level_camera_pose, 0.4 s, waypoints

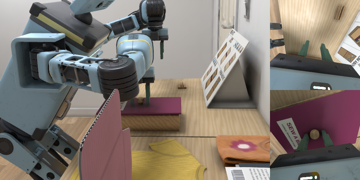R -1 381 1103, 1 100 1, 99 -1 -13, 46. L 79 284 1415, 0 100 0, 99 0 -16, 40. Base. Camera 467, -1 29 96, 100 5 0
R500595526501600501599499487046 L520571604500600500599500484040 B500500500

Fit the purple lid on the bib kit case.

R500594526500600500599500487046
